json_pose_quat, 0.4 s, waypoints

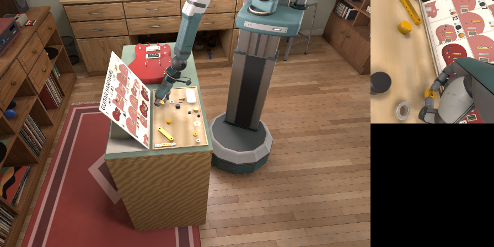R 551 -348 874, -7 -20 -98, 94 -34 0, 6, tips 18 31 106, 18 61 108, 6 44 66. Base. Camera 1381 177 1728, -63 -30 -72, -41 91 -2
{"arm": {"position": [0.551, -0.348, 0.874], "rotation": [0.062, 0.813, 0.573, -0.088], "gripper": 0.006, "thumb": [0.018, 0.031, 0.106], "index": [0.018, 0.061, 0.108], "middle": [0.006, 0.044, 0.066]}, "base": [0.000, 0.000, 0.000]}

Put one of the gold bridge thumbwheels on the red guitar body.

{"arm": {"position": [0.541, -0.357, 0.894], "rotation": [0.061, 0.818, 0.565, -0.089], "gripper": 0.003, "thumb": [0.017, 0.032, 0.105], "index": [0.019, 0.057, 0.106], "middle": [0.006, 0.045, 0.065]}}
